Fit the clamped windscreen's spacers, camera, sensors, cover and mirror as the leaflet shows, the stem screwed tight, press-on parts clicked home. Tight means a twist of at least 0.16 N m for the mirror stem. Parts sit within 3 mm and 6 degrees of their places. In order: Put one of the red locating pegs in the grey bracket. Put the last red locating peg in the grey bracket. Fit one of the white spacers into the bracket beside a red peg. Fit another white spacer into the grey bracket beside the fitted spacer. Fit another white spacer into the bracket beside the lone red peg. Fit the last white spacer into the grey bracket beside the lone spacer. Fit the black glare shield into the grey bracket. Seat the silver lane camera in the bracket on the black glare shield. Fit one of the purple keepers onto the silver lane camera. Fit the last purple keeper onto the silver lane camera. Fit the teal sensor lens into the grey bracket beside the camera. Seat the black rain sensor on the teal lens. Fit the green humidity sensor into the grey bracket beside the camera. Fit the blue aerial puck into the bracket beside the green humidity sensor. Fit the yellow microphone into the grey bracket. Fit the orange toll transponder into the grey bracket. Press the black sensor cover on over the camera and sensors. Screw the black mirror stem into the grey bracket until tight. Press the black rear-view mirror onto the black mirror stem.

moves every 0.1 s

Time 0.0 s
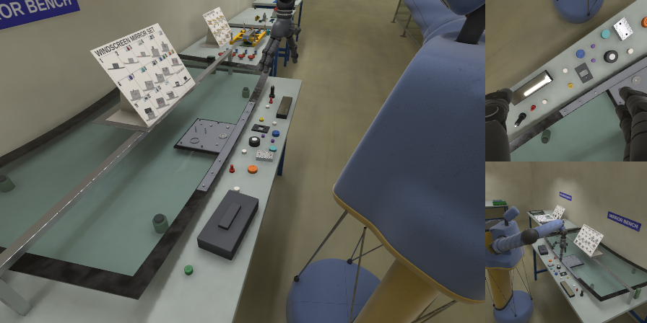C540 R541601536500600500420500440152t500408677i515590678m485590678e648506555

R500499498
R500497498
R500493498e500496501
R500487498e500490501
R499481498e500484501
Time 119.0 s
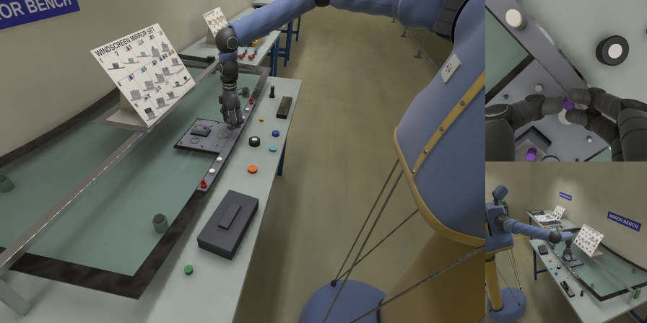C540 R485659504501600499549498413002t500485659i515510660m485510660e579532545

R450489503501508501500
R449486503501509501500
R449488503501509500500
R450490502501508500500e459497475
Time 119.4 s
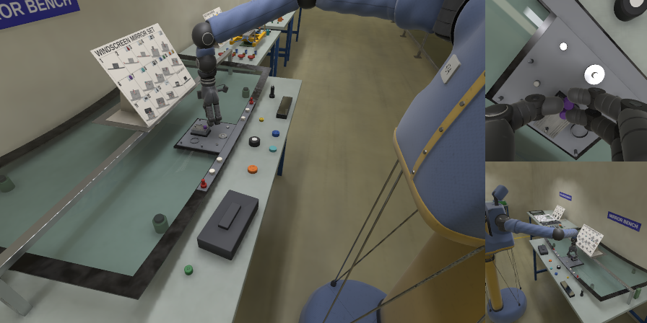C540 R464655505501600499537499407002t500485659i515510660m485510660e563532537

R452494502501508501500
R457498502501507501500
R471505501501505501500
R485511500501503501500
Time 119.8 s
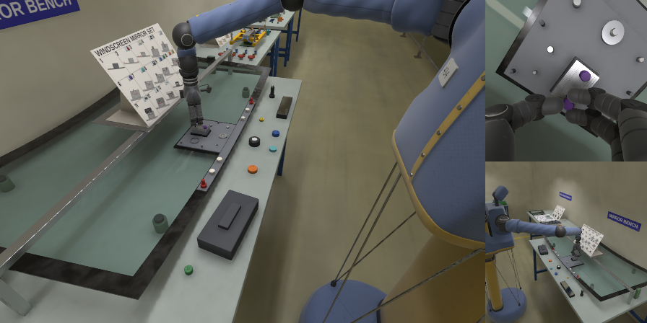C540 R448656506501600499529499404002t500485659i515510660m485510660e549532528

R496508500
R500502499
hold
hold
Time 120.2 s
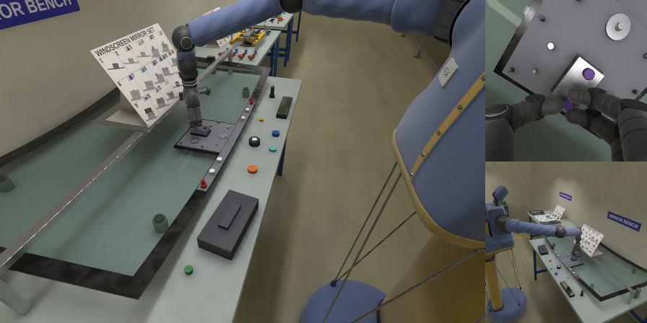C540 R447658507500600500528500404002t500485659i515510660m485510660e547534527

R501499499
R502500499
R502501499
R502503499
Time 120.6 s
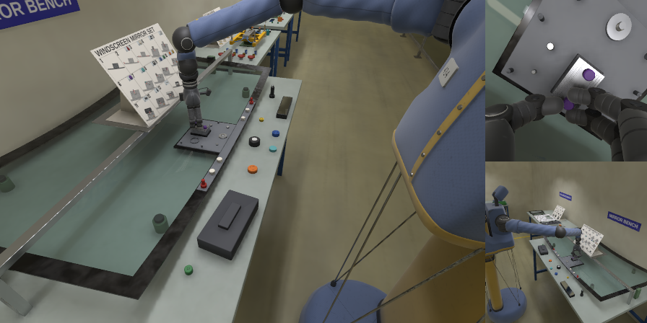C540 R447659507500600500528500404002t500485659i515510660m485510660e548534527

R501504499
R501504498
R501504498
R501504499
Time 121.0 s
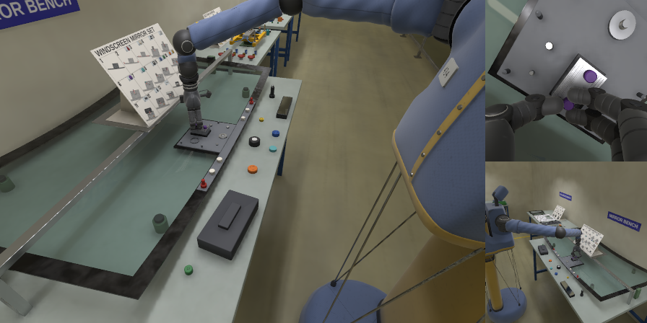C540 R447661506500600500528500404002t500485659i515510660m485510660e547536527

R501504499
R501504499
R501498499
hold
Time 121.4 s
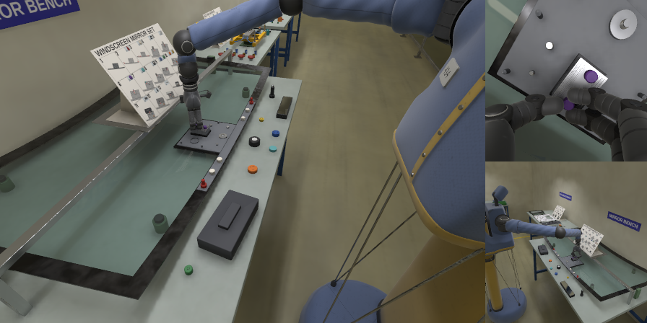C540 R447661507500600500528500404002t500485658i515510660m485510660e547536526

hold
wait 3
Rt500502499i500498499m500498499
Rt500497500i500504500m500504500
Rt500488501i500514501m500514501
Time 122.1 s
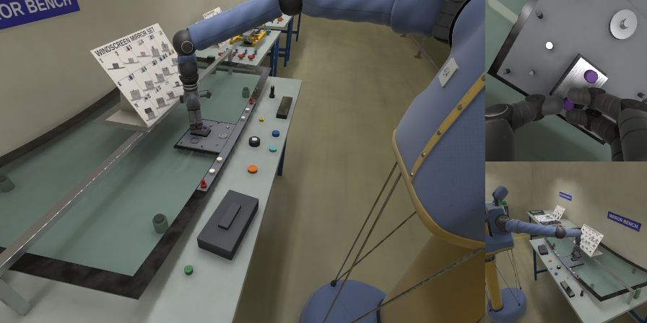C540 R447662507500600500528500404003t500485658i515511660m485511660e547536527

Rt500483500i500515500m500518500
Rt500484501i500516500m500517500
Rt500488501i500511500m500512500
Rt500492501m500505500
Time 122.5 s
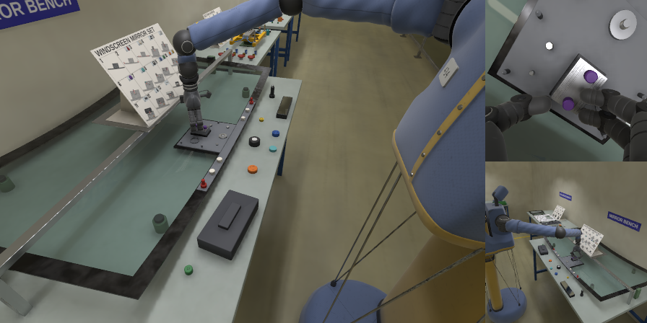C540 R447662507500600500528500404039t500467659i515529660m485530660e547536527

Rt500498500
Rt500502499
hold
Rt500503500
hold
R502497498
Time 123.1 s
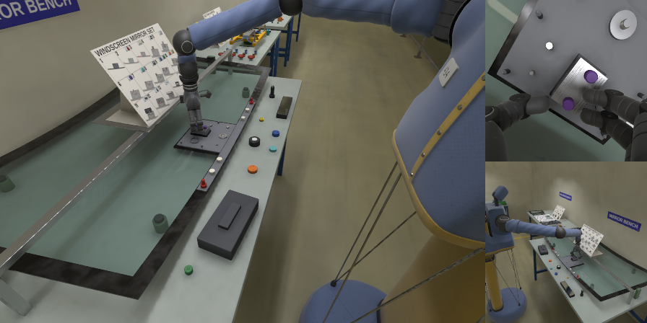C540 R447662507500600500528500404041t500467658i515531660m485531660e547536527

R505489498501500500500
R511482496
R525481492
R538487489
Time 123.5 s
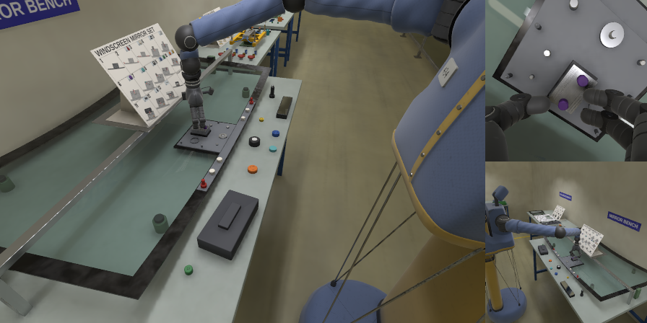C540 R452657505500600501528501404041t500468659i515531660m485531660e552533530

R548495487
R551501485500499500500e532500520
R552505485
R551506485
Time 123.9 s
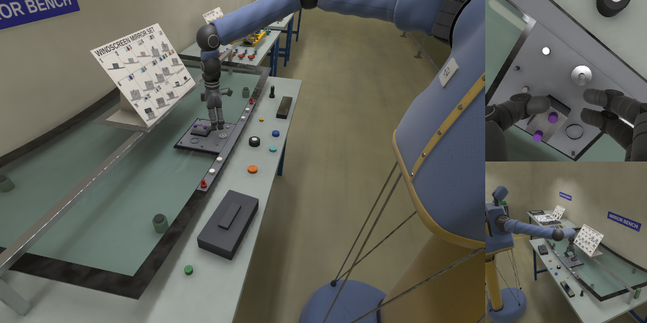C540 R473656500499600502529502404041t500468659i515531660m485531660e567533539

R552508485
R552509485e530505514
R551509485500499499500
R551508485
